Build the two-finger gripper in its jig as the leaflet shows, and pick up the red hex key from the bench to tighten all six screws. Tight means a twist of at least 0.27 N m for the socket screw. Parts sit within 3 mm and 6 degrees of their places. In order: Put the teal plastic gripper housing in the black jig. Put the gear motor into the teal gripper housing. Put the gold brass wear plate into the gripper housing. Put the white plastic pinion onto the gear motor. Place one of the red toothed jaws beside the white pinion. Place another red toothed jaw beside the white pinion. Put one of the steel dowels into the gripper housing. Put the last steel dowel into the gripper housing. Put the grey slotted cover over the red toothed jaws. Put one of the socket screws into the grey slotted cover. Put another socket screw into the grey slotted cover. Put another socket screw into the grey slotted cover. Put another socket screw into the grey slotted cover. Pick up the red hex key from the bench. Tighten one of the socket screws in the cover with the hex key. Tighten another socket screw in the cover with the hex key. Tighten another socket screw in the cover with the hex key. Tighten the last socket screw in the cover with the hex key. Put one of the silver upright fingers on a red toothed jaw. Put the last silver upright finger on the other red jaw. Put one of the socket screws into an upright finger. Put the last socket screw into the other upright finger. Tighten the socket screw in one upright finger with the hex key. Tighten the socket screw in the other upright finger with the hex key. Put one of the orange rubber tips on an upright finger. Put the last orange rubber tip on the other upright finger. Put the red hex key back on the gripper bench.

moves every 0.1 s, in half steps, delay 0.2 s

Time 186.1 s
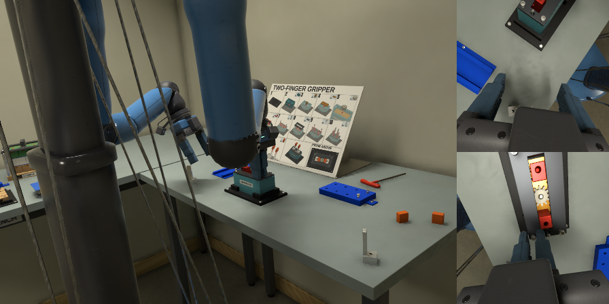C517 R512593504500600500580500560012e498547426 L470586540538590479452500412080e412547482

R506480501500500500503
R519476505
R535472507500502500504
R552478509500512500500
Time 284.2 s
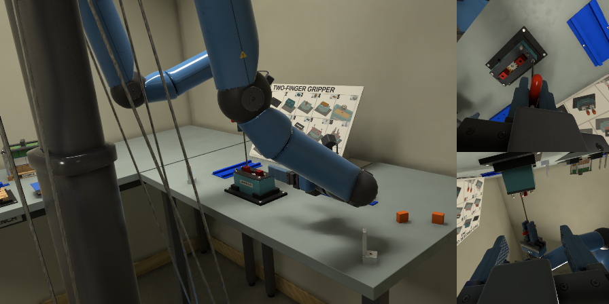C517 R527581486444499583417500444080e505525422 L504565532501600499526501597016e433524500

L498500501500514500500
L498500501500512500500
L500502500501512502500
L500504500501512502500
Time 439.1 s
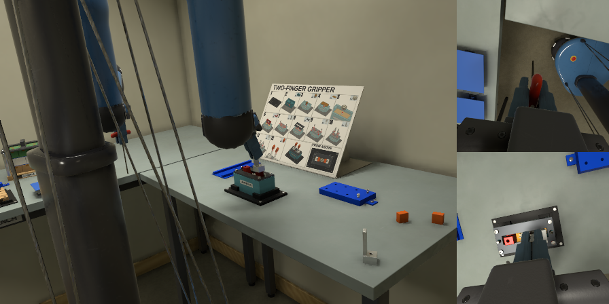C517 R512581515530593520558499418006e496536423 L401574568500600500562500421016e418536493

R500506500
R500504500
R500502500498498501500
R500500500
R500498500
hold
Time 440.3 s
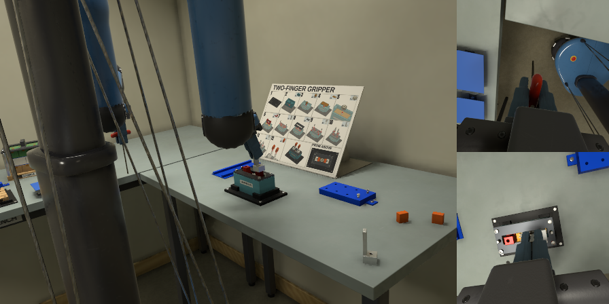C517 R512581515529593520558499419006e496536424 L401574568500600500562500421016e418536493

hold
hold
R500500500
R502502499
hold
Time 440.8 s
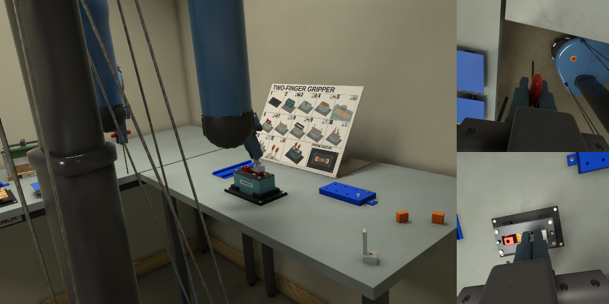C517 R512582515529593520558499419006e496536424 L401574568500600500562500421016e418536493

R500502500
R500502500
R499502498
hold
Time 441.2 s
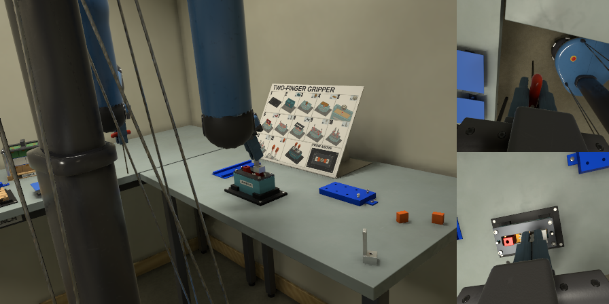C517 R512582515529593520558499419006e496536424 L401574568500600500562500421016e418536493

hold
R500500500
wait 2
R500502500
R500504500
R500504500
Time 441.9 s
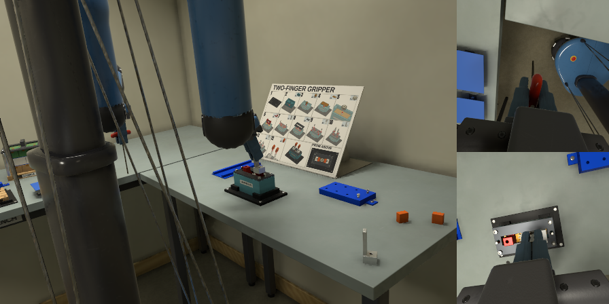C517 R512583515529593520558499419006e496536424 L401574568500600500562500421016e418536493

R500504500
R500506500
R500506500
R500504500
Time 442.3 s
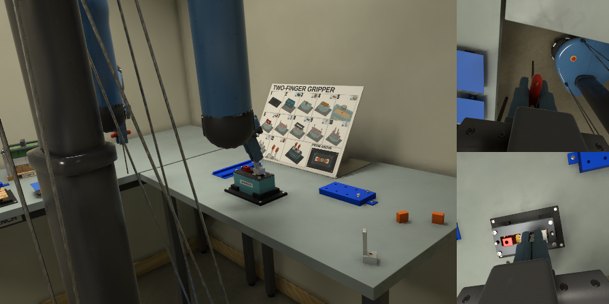C517 R512584515529593520558499419006e496536424 L401574568500600500562500421016e418536493

R500506500
R500508500
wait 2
R500506500
R500504500
R500502500
hold
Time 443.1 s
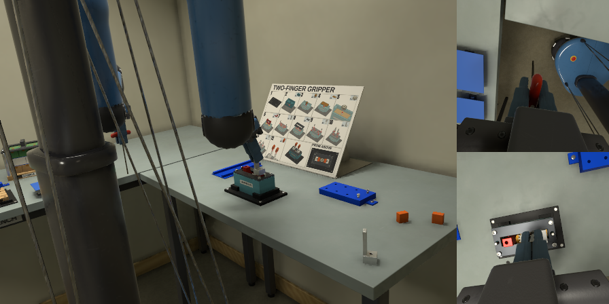C517 R512584515530593520558499419006e496536424 L401574568500600500562500421016e418536493

hold
R499502498500500500514
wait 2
R500500500
hold
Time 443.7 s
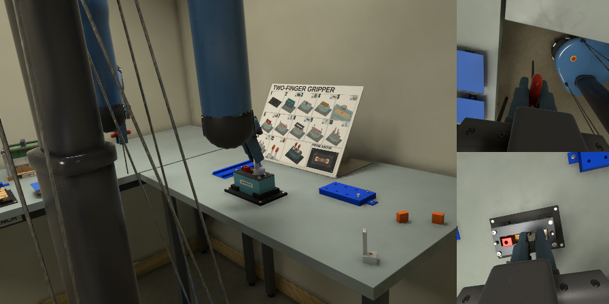C517 R512584515530593520558499419019e496536423 L401574568500600500562500421016e418536493

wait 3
R500484500
R500468500500500500504
R500464500
R500464500
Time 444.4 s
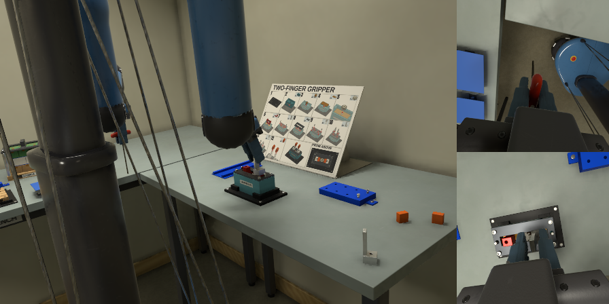C517 R512582515529593520558499419020e496536424 L401574568500600500562500421016e418536493

R500464500
R503468500500502500505
R513480497500506500500
R525494490500512503500
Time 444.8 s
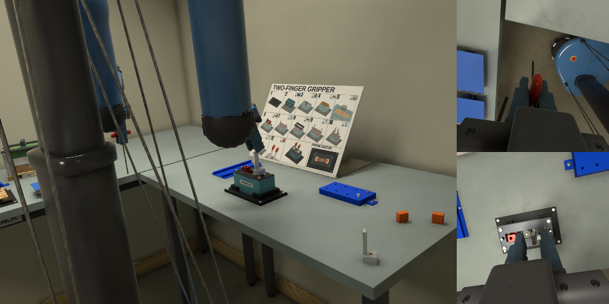C517 R512575515529593520558499419024e496536425 L401574568500600500562500421016e418536493

R541502484500522503500
R556506477500530503500
R568506469500536503500
R577504464500542503500
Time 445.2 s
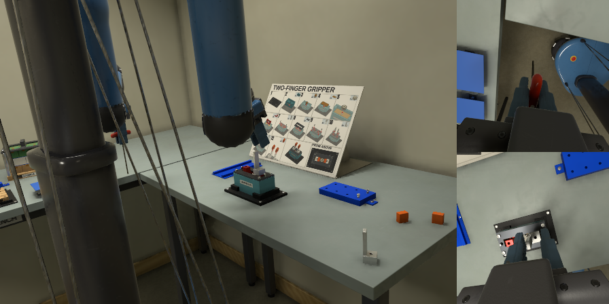C517 R518572513530594517550500413025e497536425 L401574568500600500562500421016e418536493

R578506459500546503500
R575506456500546503505
R573508450500548503500
R569508445498548501504
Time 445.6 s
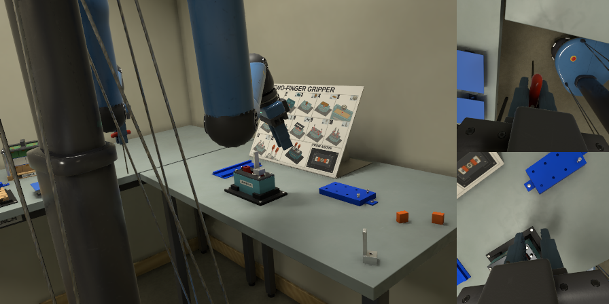C517 R534574505531595507521501402025e498536425 L401574568500600500562500421016e418536493

R564508442498548501500
R557506440500548500500
R550506438500548500500
R546506436500548500500
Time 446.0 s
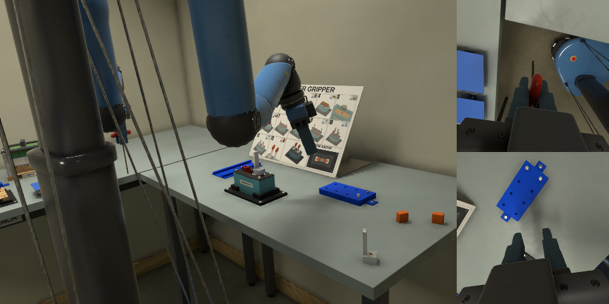C517 R549576493529596496484501401030e499536425 L401574568500600500562500421016e418536493

R540508433498548501500
R535508432498548501503
R529508429500548500500
R522508427499548498505
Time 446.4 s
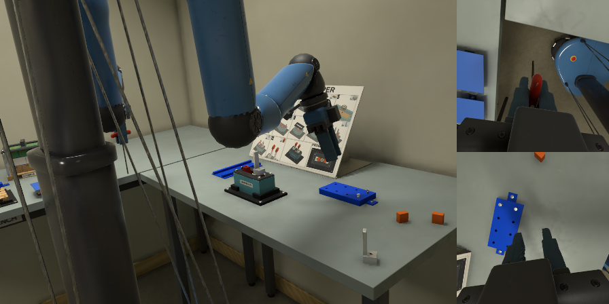C517 R560577479525596486449500414029e499536423 L401574568500600500562500421016e418536493

R517508426497548500500
R513508424497548500506
R507508424499546498500
R501508423499546498500
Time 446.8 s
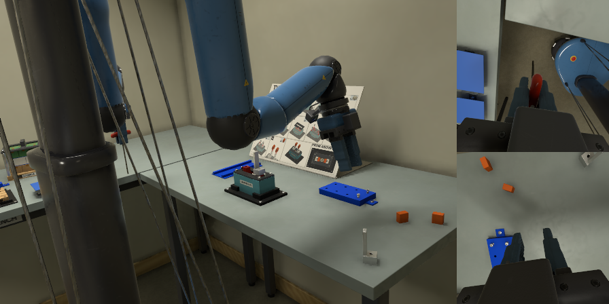C517 R565580461516596476418499442035e498536420 L401574568500600500562500421016e418536493

R494510424497548500500
R490512425497548500500
R484510425497548500505
R479510424496548501504
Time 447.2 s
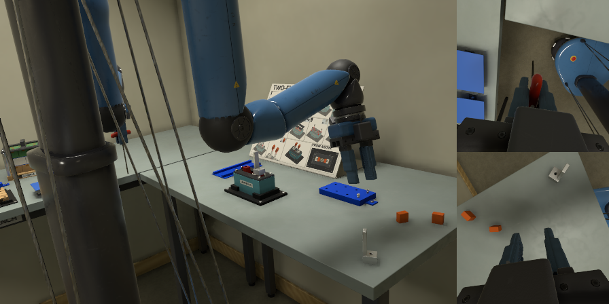C517 R565582444507596471403499476035e494536418 L401574568500600500562500421016e418536493

R474510425494548499500
R471510431496546498500
R471508441497540500500
R473506449496536501500
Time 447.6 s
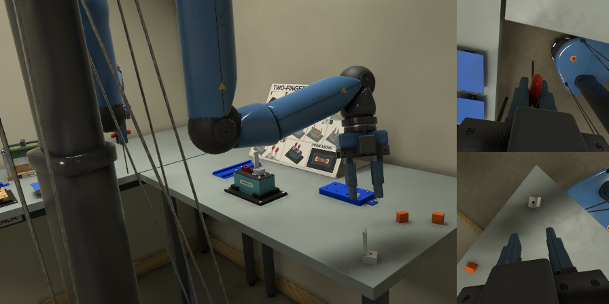C517 R561584429496595469400499509040e490536416 L401574568500600500562500421016e418536493

R479504463496526501500
R485502476497518500500
R494500489
R499500498499502498504
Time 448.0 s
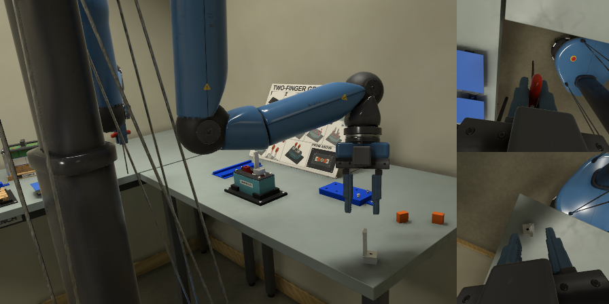C517 R555586417487594469407499536039e484536416 L401574568500600500562500421016e418536493

R500500500
hold
hold
R500500500500500500497
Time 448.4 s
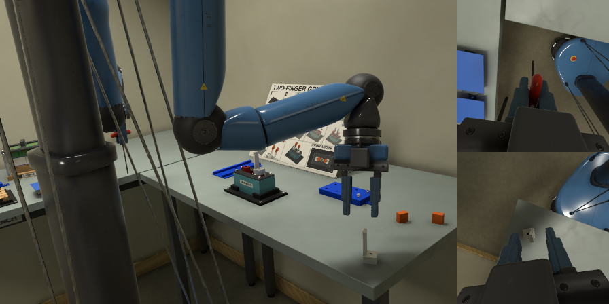C517 R554586416487594469408500539040e484536416 L401574568500600500562500421016e418536493

hold
hold
R503504500500500500504
R504512499500498500490
R507520499
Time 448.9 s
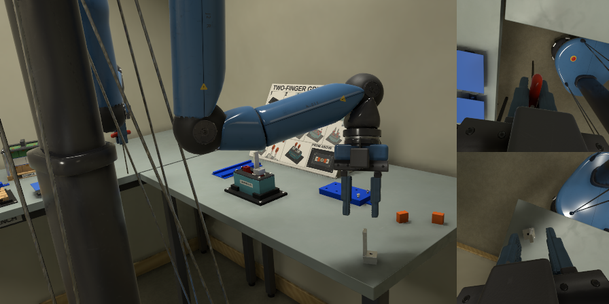C517 R554586416487594469408500539037e484536416 L401574568500600500562500421016e418536493

R508524501500498500494
R508528501
R506532501500498500497
R503532500
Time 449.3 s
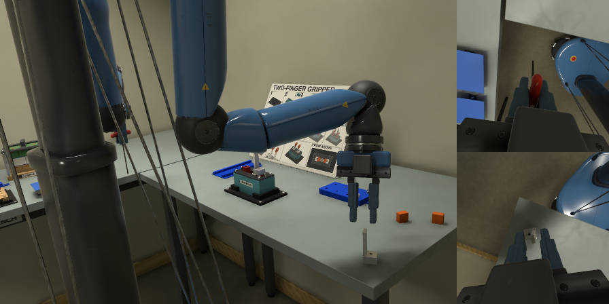C517 R555590416488594469407500538024e485536417 L401574568500600500562500421016e418536493

R500530500500500500500
R500526500
R498522501500500500497
R500516500
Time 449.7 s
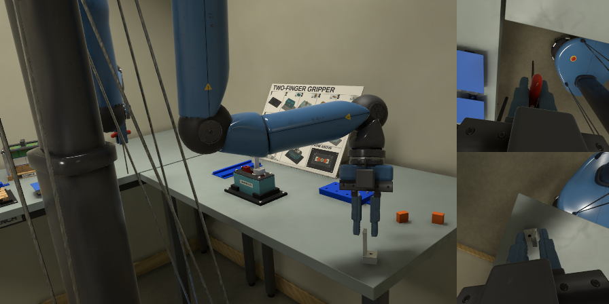C517 R556597416487594468407500537021e486536417 L401574568500600500562500421016e418536493

R500510500
hold
hold
hold
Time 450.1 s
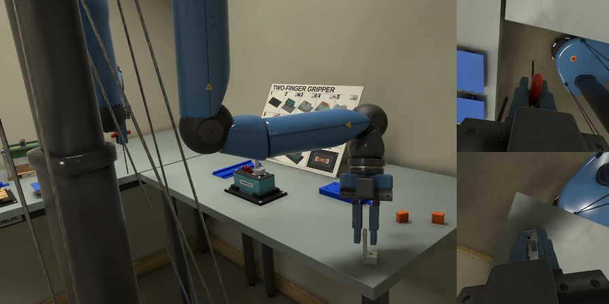C517 R556601416487594468407500537018e487536417 L401574568500600500562500421016e418536493

R500500500500500500482
hold
hold
hold
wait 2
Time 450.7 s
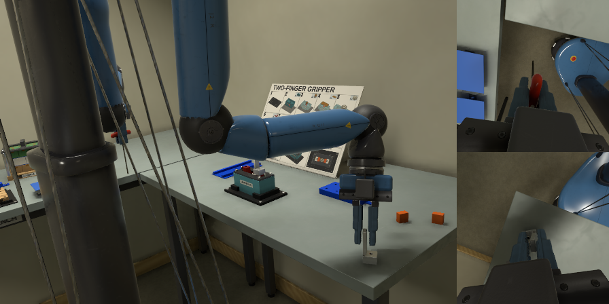C517 R556601416487594468407500537008e487536417 L401574568500600500562500421016e418536493

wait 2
R500496500
R500490500
R498484501
R498480504500498500500
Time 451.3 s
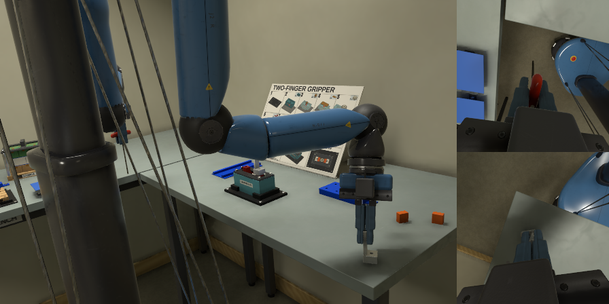C517 R556600416487594468407500537006e486536417 L401574568500600500562500421016e418536493

R495478512500488500500
R492476522500476500500
R490476532500464500500
R486476540501456502500
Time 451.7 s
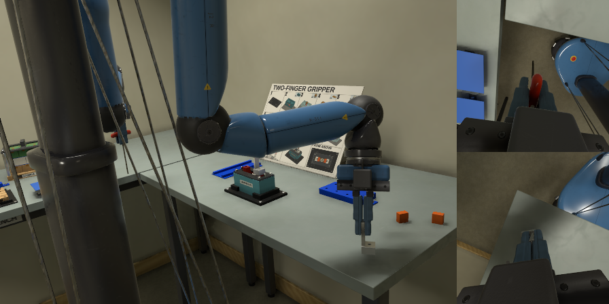C517 R555596418490594468405500531006e485536416 L401574568500600500562500421016e418536493

R485478544501454502500
R486480546500454500500
R486480548500452500500
R486480548501452502500
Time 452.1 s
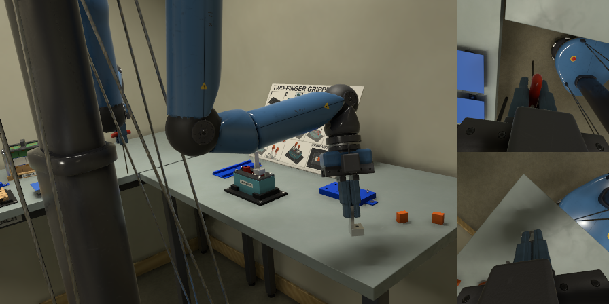C517 R552590429502594466400500493006e481535411 L401574568500600500562500421016e418536493

R483480548501452502500
R478482549501452502500
R474484553503454500500
R471486556502454499500
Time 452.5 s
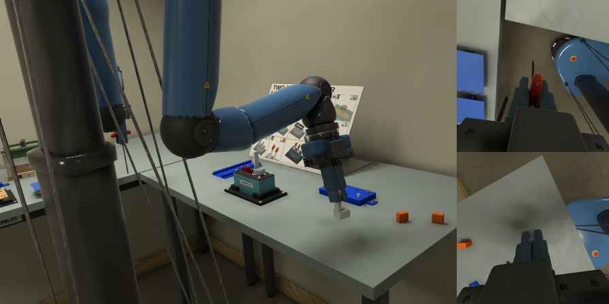C517 R548586440514594469410500457006e480534405 L401574568500600500561500421016e418536493

R470488554500452500500
R467490554501452502500
R466490557501452502500
R466488557501452502500
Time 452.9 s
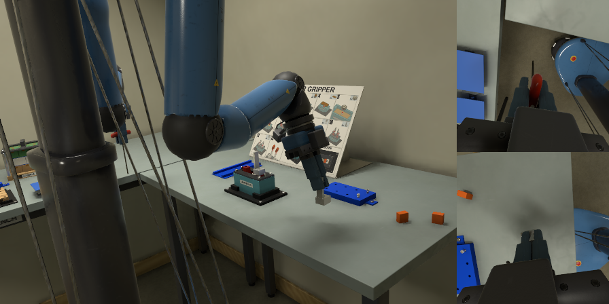C517 R542583451524594475428500431006e482533400 L401574568500600500562500421016e418536493

R468488555501454502500
R468488555500454500500
R465488558500452500500
R462490560501452502500
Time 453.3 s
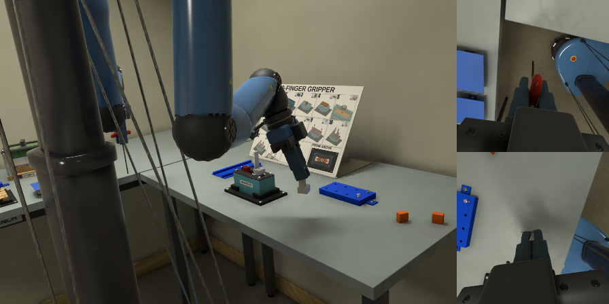C517 R534580465532594487462500408006e489533397 L401574568500600500562500421016e418536493

R456494563501452502500
R450496562500452500500
R449496563500452500500
R446496563501452502500
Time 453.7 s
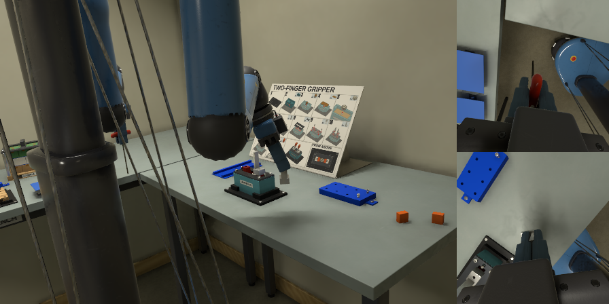C517 R524579478535594499499500400006e494534400 L401574568500600500562500421016e418536493

R446496563501452502500
R446496563501454502500
R447498565501454502500
R449498563500454500500
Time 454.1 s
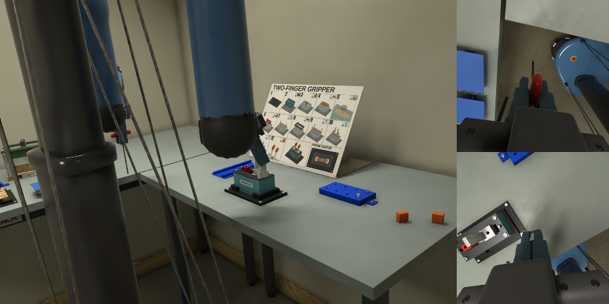C517 R514578491533594511530500405006e497535404 L401574568500600500562500421016e418536493

R454498564500466500500
R463498565501480502500
R475498560501490502500
R485500554
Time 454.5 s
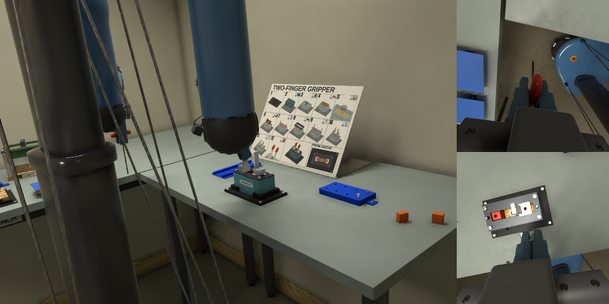C517 R503578505528594520557500418006e497536414 L401574568500600500562500421016e418536493

R497502547
R509502539
R520502533
R525504526
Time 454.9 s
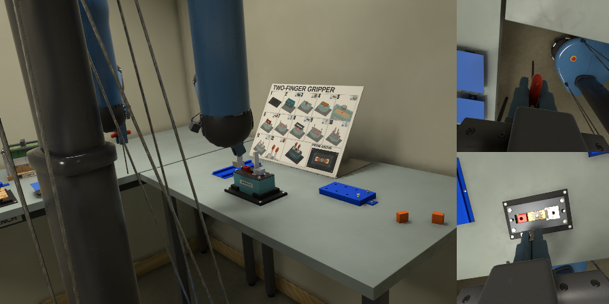C517 R501578517527594521559500419006e495536425 L401574568500600500562500421016e418536493

R521506516
R516506513
R509506508
R504504502
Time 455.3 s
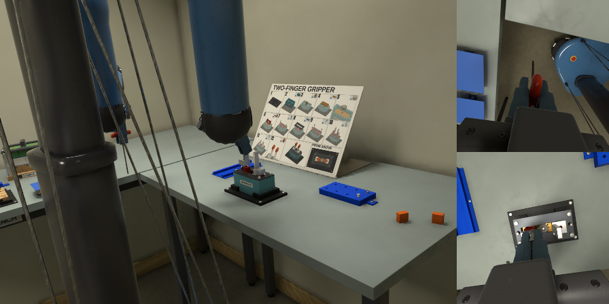C517 R505579522527594521559501419006e495536430 L401574568500600500562500421016e418536493

hold
hold
hold
R500502500
hold
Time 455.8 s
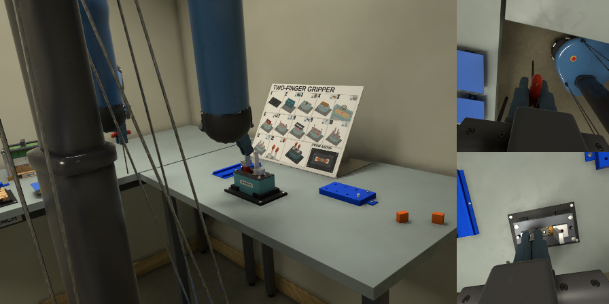C517 R506580523527594521559501419006e495536431 L401574568500600500562500421016e418536493

R498504501
hold
R500502500
R500502500
